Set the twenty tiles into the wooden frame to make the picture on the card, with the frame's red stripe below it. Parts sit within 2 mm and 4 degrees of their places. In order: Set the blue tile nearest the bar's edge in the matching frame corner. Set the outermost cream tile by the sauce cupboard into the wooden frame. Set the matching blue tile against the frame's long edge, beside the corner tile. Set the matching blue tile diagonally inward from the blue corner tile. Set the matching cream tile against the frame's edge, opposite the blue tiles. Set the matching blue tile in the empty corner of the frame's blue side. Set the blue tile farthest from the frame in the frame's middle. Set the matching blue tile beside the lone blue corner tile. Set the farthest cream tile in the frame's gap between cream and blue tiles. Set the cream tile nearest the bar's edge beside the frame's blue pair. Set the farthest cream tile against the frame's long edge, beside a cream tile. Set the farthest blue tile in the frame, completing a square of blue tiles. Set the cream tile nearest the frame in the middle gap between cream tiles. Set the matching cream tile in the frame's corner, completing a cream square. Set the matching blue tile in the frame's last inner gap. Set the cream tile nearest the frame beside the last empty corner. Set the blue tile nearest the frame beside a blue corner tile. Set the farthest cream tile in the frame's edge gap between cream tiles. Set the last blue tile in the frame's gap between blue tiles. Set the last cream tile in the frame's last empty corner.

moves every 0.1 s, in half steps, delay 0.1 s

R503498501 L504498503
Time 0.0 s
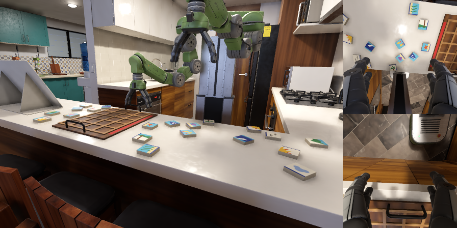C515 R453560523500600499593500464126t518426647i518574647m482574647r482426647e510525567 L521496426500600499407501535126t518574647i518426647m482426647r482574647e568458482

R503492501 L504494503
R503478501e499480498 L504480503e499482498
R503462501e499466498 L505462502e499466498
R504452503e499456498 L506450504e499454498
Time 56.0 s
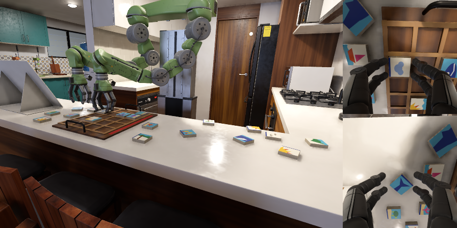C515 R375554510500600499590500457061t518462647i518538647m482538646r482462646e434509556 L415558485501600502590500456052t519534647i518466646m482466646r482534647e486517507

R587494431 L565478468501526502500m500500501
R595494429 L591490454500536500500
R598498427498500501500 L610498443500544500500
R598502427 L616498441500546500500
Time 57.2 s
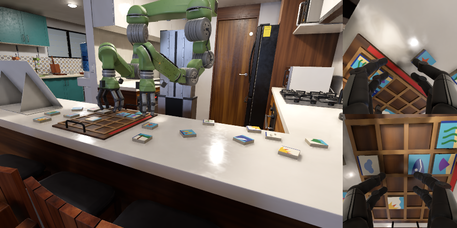C515 R434554466498600499590501457061t518462647i518538647m482538646r482462646e444512540 L480554452499600501521501402053t519535647i518465646m482466647r482534647e526516510

R604502437 L617502438499548498500
R604500437 L617500438498548497500
R603498438 L616500441498548497500
R602498441 L617500446499548498500
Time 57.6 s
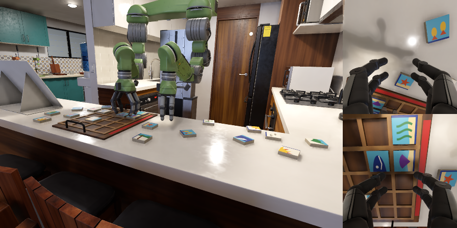C515 R455554453498600499590501457061t518462647i518538647m482538646r482462646e451512527 L503554440500600501487501401053t519535647i518465646m482466647r482534647e531513509

R602496441 L618500445499548498500
R599496443 L618500440499548498500
R583500452 L617500438498548497500
R564506466 L615498439498548497500
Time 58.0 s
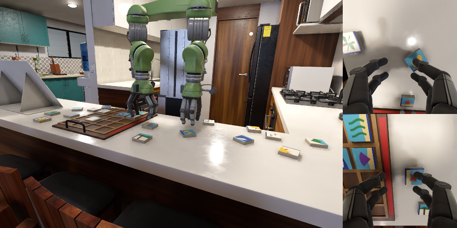C515 R475554441498600499590501457061t518462647i518538647m482538646r482462646e459508515 L528555427500600501455501411053t519535647i518465646m482466647r482534647e535509502

R538506482 L615498442497548499500
R515502493 L617500446497548499500
L618500447497548499500
R498500504 L613498448498546497500
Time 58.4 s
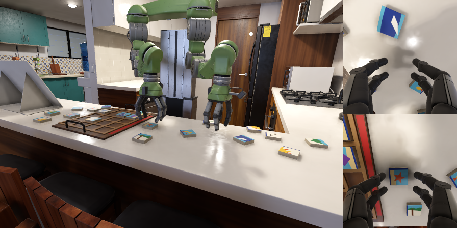C515 R480555439499600499590500457061t518462647i518538647m482538646r482462646e462508513 L552555416500600501428501431053t519535647i518465646m482466647r482534647e541504490

L597500451498540497500
L574506460497532499500
L544506476497518499500
L518504491496508498500
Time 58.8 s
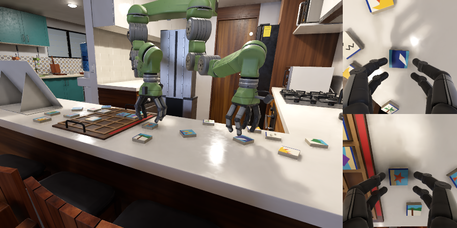C515 R481556438499600498590500457061t518462647i518538647m482538646r482462646e462508513 L568556407500600501414500449053t519535647i518465646m482466647r482534647e548501481

L503500501
Le501488497
hold
L499500503500500500500
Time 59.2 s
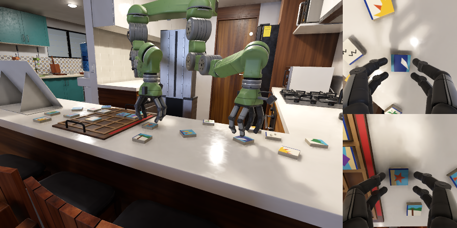C515 R480556439499600498590500457061t518462647i518538647m482538646r482462646e461508513 L568556407501600499414501450053t519535647i518465646m482466647r482534647e548500481

hold
hold
hold
R496498505 L498496504
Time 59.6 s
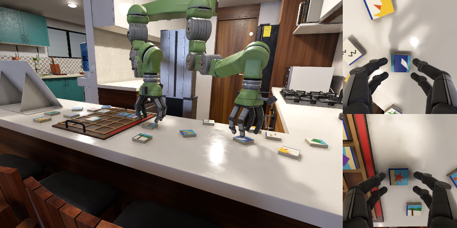C515 R480556438499600498590500457061t518462647i518538647m482538646r482462646e462508513 L568557407501600500414501450053t519535647i518465646m482466647r482534647e548500481

R494498506 L494496506
hold
hold
hold
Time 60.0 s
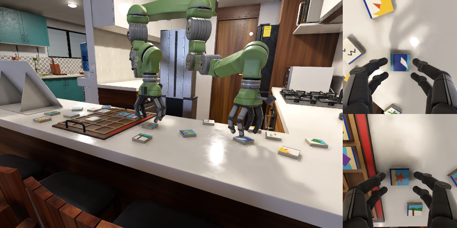C515 R480556439499600498590500457061t518462647i518538647m482538646r482462646e461508513 L567556407501600499414501450053t519535647i518465646m482466647r482534647e548500481

R499508503
R498518504
R498526504
R498528504500502500500
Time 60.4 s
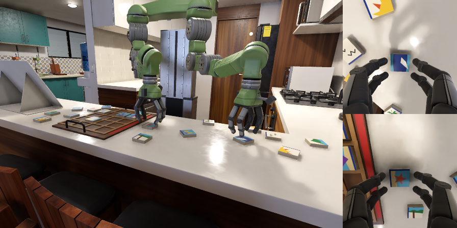C515 R480559439499600498590500457061t518462647i518538647m482538646r482462646e461509513 L568557407501600500414501450053t519535647i518465646m482466647r482534647e548500481

R498524504
R499514503
R499506503
hold
